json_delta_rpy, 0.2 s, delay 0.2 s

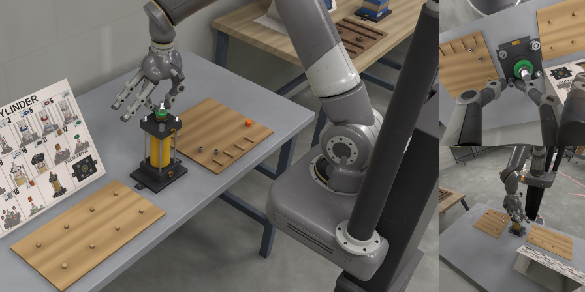R 620 2 219, 0 -1 -100, 33 95 -1, 15, tips 0 -22 176, 30 123 159, 0 16 178, -30 122 159. Base. Camera -253 967 1101, 44 -65 -62, -78 -62 10

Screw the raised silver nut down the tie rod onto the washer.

{"arm": {"position": {"x": 1.1, "y": -0.6, "z": 0.3}, "rotation": {"roll": 0.0, "pitch": 0.0, "yaw": -20.5}, "grip": 0.00, "thumb": {"thumb_x": 0.0, "thumb_y": 2.1, "thumb_z": -1.8}, "index": {"index_x": 0.0, "index_y": -1.0, "index_z": 0.9}, "middle": {"middle_x": 0.0, "middle_y": -6.2, "middle_z": -3.6}, "ring": {"ring_x": 0.0, "ring_y": -2.1, "ring_z": 2.1}}}
